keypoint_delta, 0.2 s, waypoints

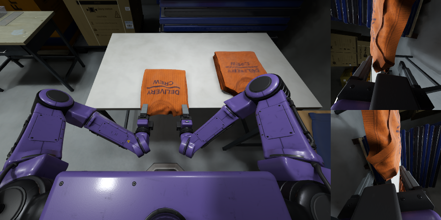R 100 591 326, 0 26 97, 0 -97 26, 75. L -106 591 329, 0 26 97, 0 97 -26, 75. Base. Head 0 60. Camera 587, 0 87 50, 100 0 0

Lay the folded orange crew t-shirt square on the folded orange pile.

R500495514500496501500504499 L500493515500498499500511499 B500500500
